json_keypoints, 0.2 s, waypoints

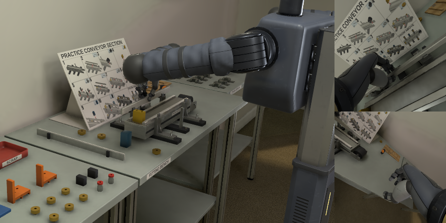R 391 -429 223, 0 0 -100, 99 15 0, 22, tips 15 21 124, 15 73 125, 7 44 74, -10 40 66, -21 39 60. L 568 9 102, 2 1 -100, -100 -9 -2, 5, tips 15 -35 124, 24 -56 125, 7 -55 125, -10 -43 55, -22 -42 51. Base. Camera -524 1428 684, 54 -77 -33, -80 -59 7
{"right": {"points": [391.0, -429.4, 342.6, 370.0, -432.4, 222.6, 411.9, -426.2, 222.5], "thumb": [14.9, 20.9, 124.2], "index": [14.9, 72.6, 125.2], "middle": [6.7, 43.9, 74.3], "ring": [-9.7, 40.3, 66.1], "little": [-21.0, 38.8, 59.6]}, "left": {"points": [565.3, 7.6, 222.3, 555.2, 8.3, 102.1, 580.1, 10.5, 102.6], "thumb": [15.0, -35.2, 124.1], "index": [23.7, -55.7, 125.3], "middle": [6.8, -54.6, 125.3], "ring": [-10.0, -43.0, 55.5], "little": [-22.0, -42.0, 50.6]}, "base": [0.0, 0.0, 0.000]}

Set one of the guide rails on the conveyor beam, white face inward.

{"right": {"points": [390.7, -429.3, 342.7, 369.8, -432.4, 222.7, 411.6, -426.2, 222.7], "thumb": [15.1, 20.4, 124.3], "index": [14.8, 72.8, 125.0], "middle": [6.7, 44.0, 74.5], "ring": [-9.8, 40.1, 66.0], "little": [-20.8, 38.8, 59.5]}, "left": {"points": [565.2, 7.6, 221.6, 557.7, 8.5, 101.4, 577.6, 10.3, 101.8], "thumb": [14.9, -51.4, 119.0], "index": [22.5, -48.8, 123.0], "middle": [5.8, -43.8, 119.5], "ring": [-10.1, -43.2, 55.2], "little": [-21.4, -41.5, 50.9]}, "base": [-0.2, 0.0, 0.000]}
